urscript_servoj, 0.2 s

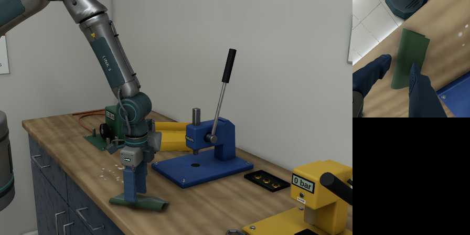R joints 42 53 102 13 24 -1, 450 -352 921, 7 6 -100, 80 59 9, 47. Torso joints 358. Camera -44 -1303 1439, 52 81 -27, 84 -54 0
servoj([0.7395, 0.9307, 1.7848, 0.2290, 0.4147, -0.0167])
rq_move(121)
set_torso([0.358])

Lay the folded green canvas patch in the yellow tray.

servoj([0.7394, 0.9377, 1.7805, 0.2273, 0.4141, -0.0195])
